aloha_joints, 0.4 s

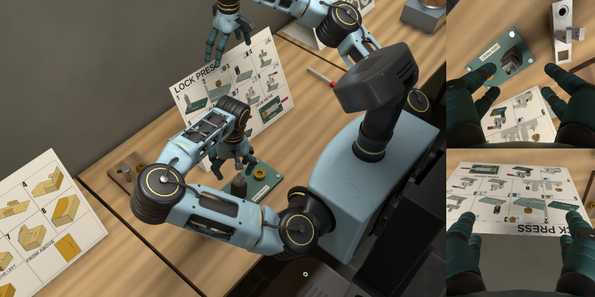R joints 114 14 -91 51 105 -109 -51, 563 -120 336, 0 0 -100, 0 100 0, 112, tips 19 -66 131, 19 66 131, -19 66 131, -19 -66 131. L joints 116 39 -107 125 108 -78 -45, 353 90 165, -1 -1 -100, 59 81 -2, 60, tips 19 38 131, 19 -39 131, -19 -37 131, -19 38 131. Torso joints 655. Base. Camera -129 648 1156, 43 -46 -78, -73 -68 0
[2.027, 0.672, -1.867, 2.177, 1.877, -1.361, -0.786, 0.54, 0.019, 0.038, 0.131, 0.019, -0.039, 0.131, -0.019, -0.037, 0.131, -0.019, 0.038, 0.131, 1.991, 0.249, -1.583, 0.883, 1.832, -1.896, -0.898, 1.00, 0.019, -0.066, 0.131, 0.019, 0.066, 0.131, -0.019, 0.066, 0.131, -0.019, -0.066, 0.131, 0.655, 0.000, 0.000, 0.000]

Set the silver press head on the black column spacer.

[2.101, 0.747, -1.925, 2.199, 1.898, -1.355, -0.173, 0.54, 0.019, 0.038, 0.131, 0.019, -0.039, 0.131, -0.019, -0.038, 0.131, -0.019, 0.038, 0.131, 1.992, 0.248, -1.582, 0.880, 1.833, -1.897, -0.899, 1.00, 0.019, -0.066, 0.131, 0.019, 0.066, 0.131, -0.019, 0.066, 0.131, -0.019, -0.066, 0.131, 0.654, 0.000, 0.000, 0.000]
